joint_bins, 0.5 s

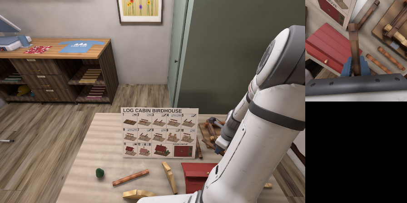R joints 36 18 137 2 26 -77, 347 -204 154, 1 1 -100, 64 -77 0, 19. Torso joints 615. Base. Head -4 42. Camera 7 145 793, 75 -5 -66, -6 -100 0

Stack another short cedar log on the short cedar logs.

151 156 55 127 174 166 23 128 128 128 128 128 128
